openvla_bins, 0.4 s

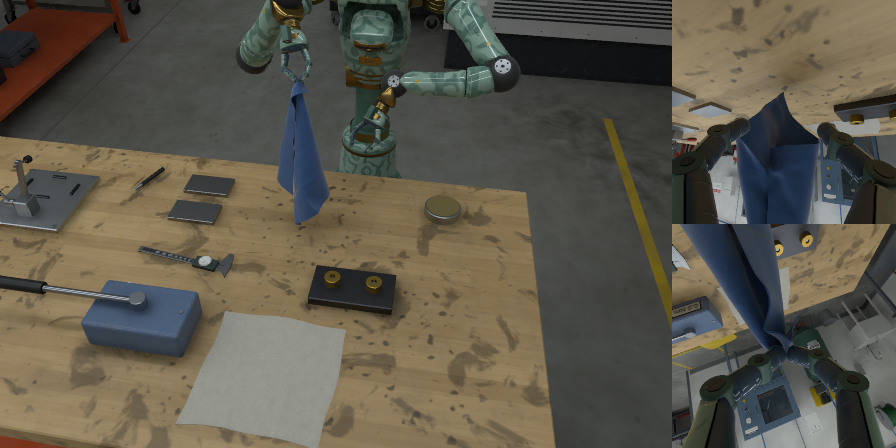R -76 -293 1162, 14 99 0, 93 -13 -33, 0, tips 0 -4 95, 0 6 95. L 60 -194 1429, -49 86 13, 70 48 -53, 40, tips 0 25 97, 0 -25 97. Camera 1829, 0 -75 -67

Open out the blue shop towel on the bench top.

128 128 128 128 128 128 0 128 128 128 128 128 128 128 128 128 128 128 128 124 128 128 128 128 128 128
